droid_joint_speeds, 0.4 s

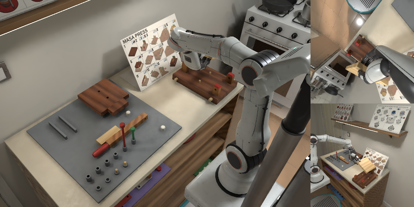R joints 13 2 109 -68 74 -110, 500 -329 274, 10 -98 -17, -3 17 -99, 19, tips 23 60 172, 29 100 178, 5 101 178, -18 101 173, -38 122 156. Torso joints 480. Base. Camera -133 670 1070, 50 -50 -71, -70 -71 1

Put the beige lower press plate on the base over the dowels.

[0.13, -0.13, 0.26, 0.06, -0.29, 0.13, 0.97, 0.000, 0.000, 0.000, 0.000, 0.000, 0.000, 0.000, 0.000, 0.000, 0.000, 0.000, 0.000, 0.000, 0.000, 0.000, 0.000, 0.000, 0.000, 0.000]
